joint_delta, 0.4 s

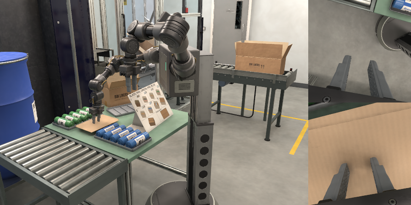R joints 80 24 -116 72 -60 -10 5, 596 -280 44, 13 -12 -98, -70 -72 0, 37. L joints 155 53 -127 132 -81 39 -65, 360 366 462, 0 0 -100, -70 -71 0, 30. Torso joints 816. Base. Camera 442 1654 826, -14 -94 -32, -99 15 -2

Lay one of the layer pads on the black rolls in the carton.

R496480501468501510492500 L499499500498500500499500 B500500500
